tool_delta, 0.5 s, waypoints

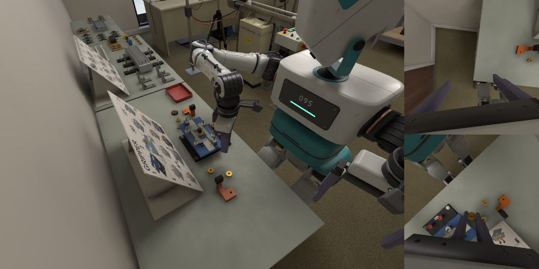R 59 546 446, 0 100 0, -34 0 -94, 22. L 303 445 153, 0 100 0, -70 0 71, 128. Base. Camera 651, -4 73 68, 100 5 0

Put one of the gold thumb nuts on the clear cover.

R453454465500500379478 L500501500 B500500500
